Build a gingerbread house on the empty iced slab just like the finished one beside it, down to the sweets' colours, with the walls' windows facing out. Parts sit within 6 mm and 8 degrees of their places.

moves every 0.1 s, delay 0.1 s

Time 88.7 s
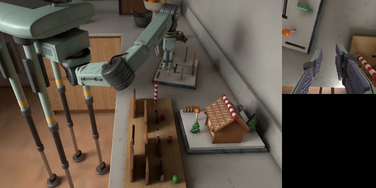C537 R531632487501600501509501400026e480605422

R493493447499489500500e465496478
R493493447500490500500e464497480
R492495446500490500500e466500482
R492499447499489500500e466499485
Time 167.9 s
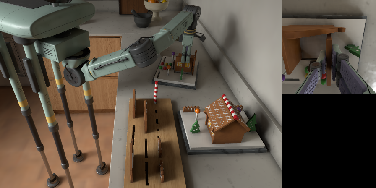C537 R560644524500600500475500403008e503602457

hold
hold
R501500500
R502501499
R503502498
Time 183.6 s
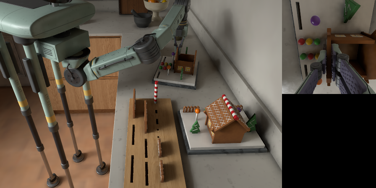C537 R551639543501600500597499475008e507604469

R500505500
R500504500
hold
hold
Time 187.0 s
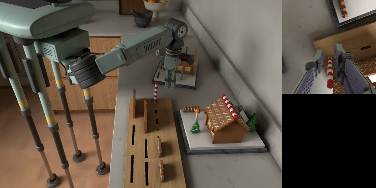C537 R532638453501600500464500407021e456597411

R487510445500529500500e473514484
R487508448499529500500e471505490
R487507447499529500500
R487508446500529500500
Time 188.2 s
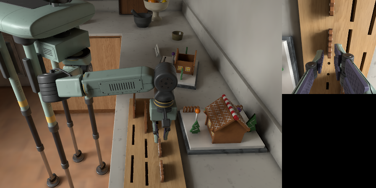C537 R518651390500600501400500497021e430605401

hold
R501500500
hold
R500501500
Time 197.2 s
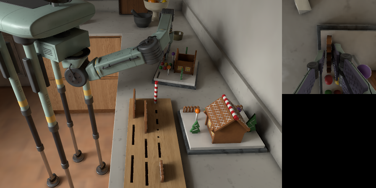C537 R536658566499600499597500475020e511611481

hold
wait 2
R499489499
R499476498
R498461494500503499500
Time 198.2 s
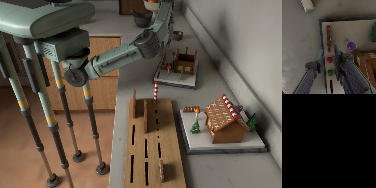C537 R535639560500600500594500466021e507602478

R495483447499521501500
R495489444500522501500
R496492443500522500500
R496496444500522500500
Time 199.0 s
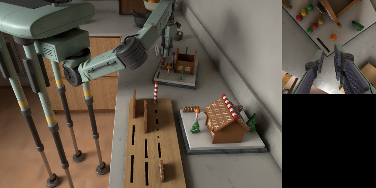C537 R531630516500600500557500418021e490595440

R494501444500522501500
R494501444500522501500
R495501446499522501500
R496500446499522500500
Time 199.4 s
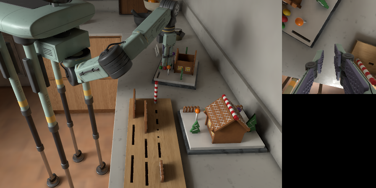C537 R529630492500600500527501404021e476596424

R496500444499522500500e468504476
R495500445500521500500
R494500444500522500500
R493501445499522500500
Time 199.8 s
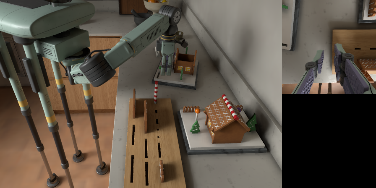C537 R528630469500600500496500400021e462597413

R493501444499522501500
R494500444499521501500
R495499444499521500500
R495500445500521500500
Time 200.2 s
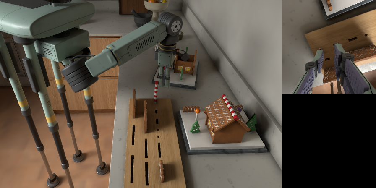C537 R525630445499600500464500407021e449598407

R495502445500522500500
R495502444499522500500
R494500444499522500500
R493498444499522500500
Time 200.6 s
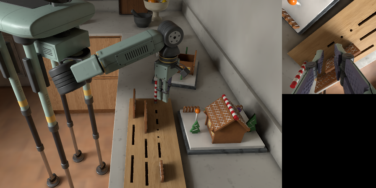C537 R523630422500600501437500422021e440599405

R493498443499522500500
R494501444499522500500
R494504445499522500500
R495507446499522500500
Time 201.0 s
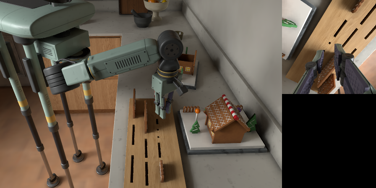C537 R521630398500600501416500446021e436599404

R496510445499522499500
R497518449499521499500
R497526453499521500500
R498534462499519500500
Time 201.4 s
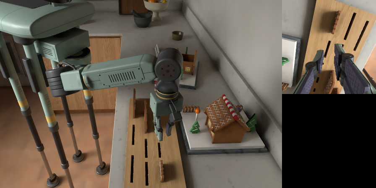C537 R519635376500600501403500475021e438602403

R499538472499516500500
R500533485499510500500e498519493
R501525495499505500500
R501514499
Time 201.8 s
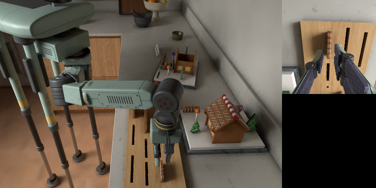C537 R518649363500600501400500498021e439609400

hold
hold
hold
R500509501
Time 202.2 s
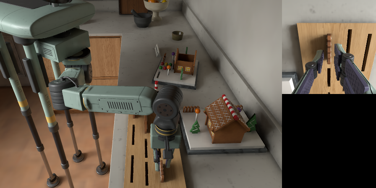C537 R518652363500600500400500499021e438611400

R499518501500500499500
R499521501
R500516500
R501510500
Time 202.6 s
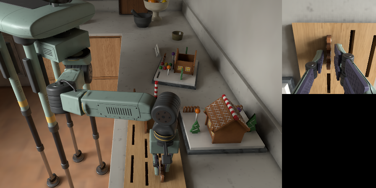C537 R518659363501600500400501499021e436614398

R500507500
hold
hold
hold
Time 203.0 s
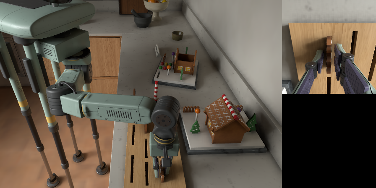C537 R518661363501600500400501499021e435615398

R500500500500500500487
hold
hold
hold
hold
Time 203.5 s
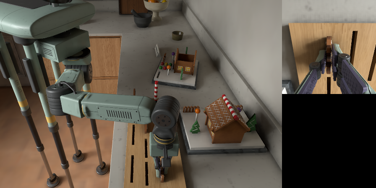C537 R518661363501600500400501499008e435615398

hold
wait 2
R500490500500499500500
R501480503500497500500
R505478519500490500500
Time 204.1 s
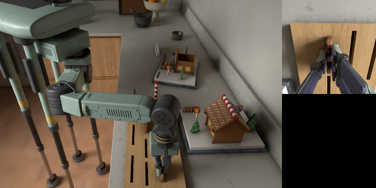C537 R518659363501600500400501498008e436615398

R510483536500482500500
R513490547500476500500
R514493552500473500500
R514496553500472501500
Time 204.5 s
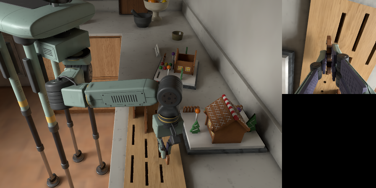C537 R522653379501600500404501471008e436611399

R515497551500472501500
R516498552501471500500
R514498551501471500500
R513499552501472500500
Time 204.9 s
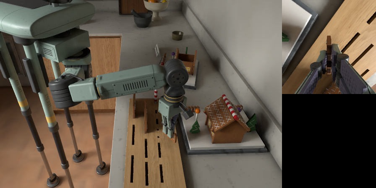C537 R528651400501600500424500435008e439610400

R512499554500472500500
R511499554500471500500
R509499555501471500500
R508498553501472500500
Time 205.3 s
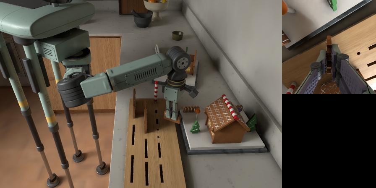C537 R533651423501600499457499410008e446609402

R507498552501472500500
R505498554500471500500e526504507
R503499554500472500500
R500499554501472500500
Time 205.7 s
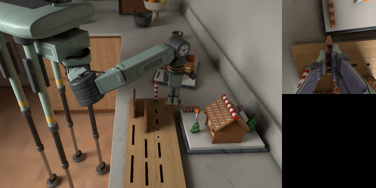C537 R535650446501600499497499400008e455610404

R498499554501472500500
R495499554500472500500
R494499555500472500500
R492499553501472500500
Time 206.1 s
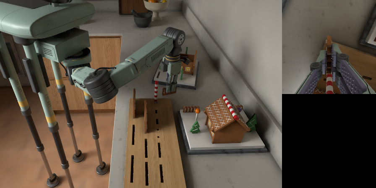C537 R533650469501600499538499407008e466610409

R491501553501472501500
R491501553501472501500
R491500554500472500500
R491499553500472500500
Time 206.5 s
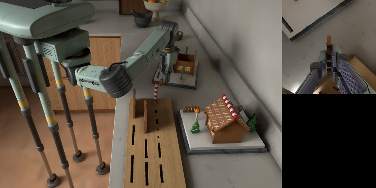C537 R529650491500600500571500430008e478610417

R491500553501472500500
R492502549501474500500
R492505544501476500500
R494508531500484500500
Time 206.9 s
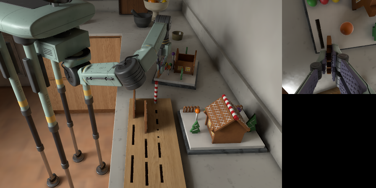C537 R525650512500600500593500463008e491610430

R497511519500491500500
R499508508
R500503502501499500500
hold
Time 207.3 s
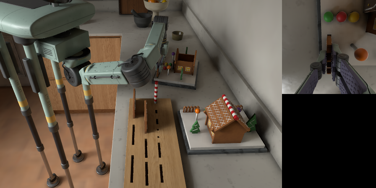C537 R524654520500600500597500475008e496611436

hold
hold
R500501500
R500503500
R500504500
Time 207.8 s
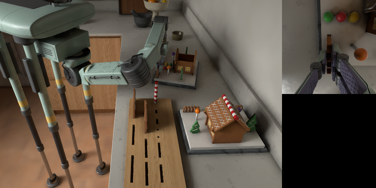C537 R524654519500600500597500475008e496612435

R500504500
R500503500
R500503500
R500503500
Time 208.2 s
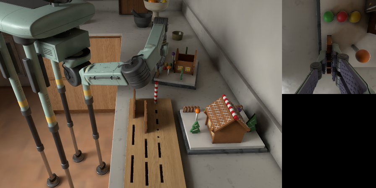C537 R524655519500600500597500475008e496612435

R500503500
R500503500
R500504500
R500504500
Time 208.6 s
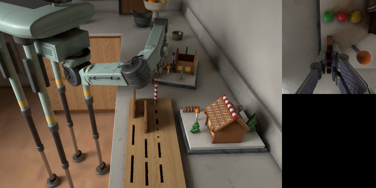C537 R524657520500600500597500475008e496613435

R500503500
hold
hold
hold
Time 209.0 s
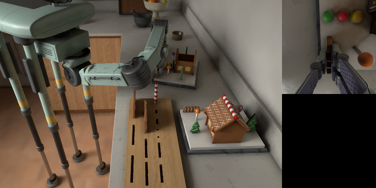C537 R524658520500600500597500475008e496614435

R500500500500500500513
hold
hold
hold
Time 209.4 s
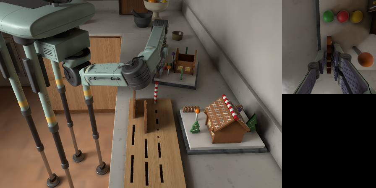C537 R524658520500600500597500475018e496614435

hold
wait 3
R499489500e501498502
R498478498501500500500
R492475485504498499500
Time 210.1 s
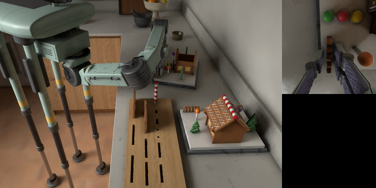C537 R524656519500600500597500475021e496613435

R486478469508497499500
R481483456512496499500e455508449
R479487451514495499500e446515445
R478491451514495498500e447529450
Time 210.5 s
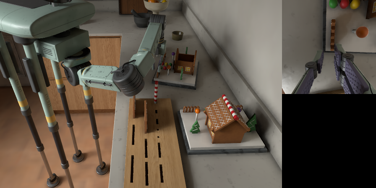C537 R519647509502599511598501479021e486614422

R479493452513495498500e450537458
R480494451513495499500e442531462
R480494450514495499500e442531470
R479494450514494499500e439529475
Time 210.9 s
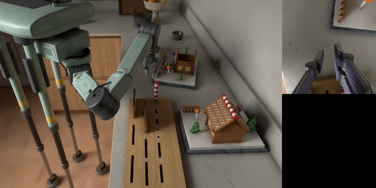C537 R510644488503595530599501486021e463627403

R477495450514494499500e443528483
R477494450513495499500e443522488
R477495452513495499500e443513493
R479497454513495499500e447506496
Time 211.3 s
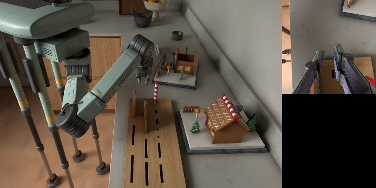C537 R501641467502587549600501494021e438639395

R481500457512495499500e453502500
R487505469508497499500e468503502
R492508482504498500500e480500501
R496507492
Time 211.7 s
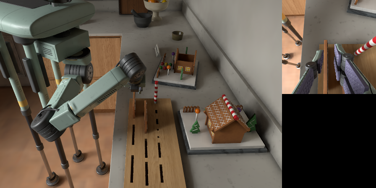C537 R494641450501577563600499500021e419641394

hold
hold
hold
R501500500
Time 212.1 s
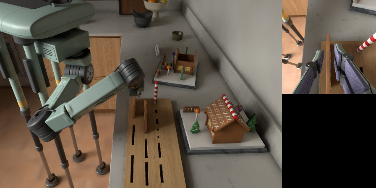C537 R493643448500577564600500501021e416641394

R502500500 B499500500
R504500499 B497499500
R505500499 B495498500
R507500499 B493496500
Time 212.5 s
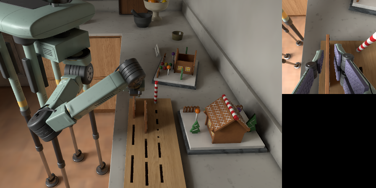C537 R493643448500577564600500501021e417641394

R510500499 B491496500
R512500499 B489495500
R513500499 B488495500
R514500498 B487494500
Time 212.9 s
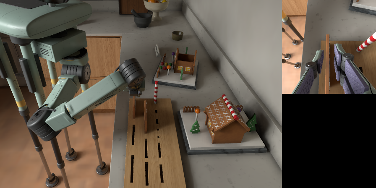C537 R493643448499577564600500501021e416640394

R516500497 B486494500
R516500498 B485493500
R516500498 B485493500
R516500498 B485493500
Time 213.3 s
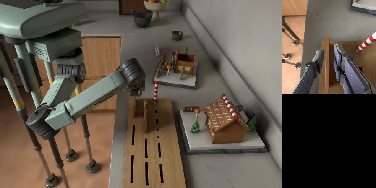C537 R493643448499577564600500501021e416639395

R516500498 B486494500
R515500499 B486494500
R514500498 B487495499
R512500498 B488495499
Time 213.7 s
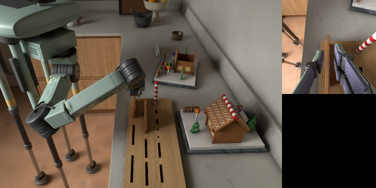C537 R493643448499577564600500501021e415638396

R511500498e507495500 B490495500
R509500499 B492496501
R507500499 B494497500
R505501500 B495498500
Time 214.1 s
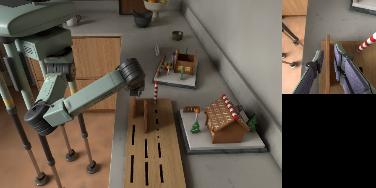C537 R493642448499577564600500501021e414636397

hold
hold
hold
hold
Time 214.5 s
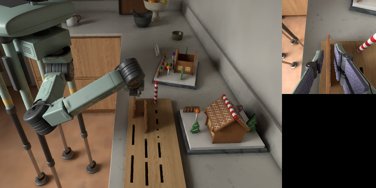C537 R493643448500577564600500501021e413636397

hold
R499510500
R499521500
R499524499
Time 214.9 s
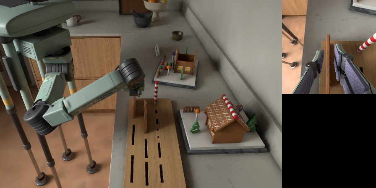C537 R493644448500577564600500501021e413637397

R499518499
R500512500
R500509500
hold
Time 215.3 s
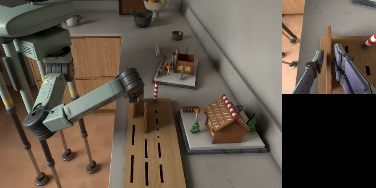C537 R492652448500577564600500501021e411643397

R500501500
hold
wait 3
R500501500
R500502500
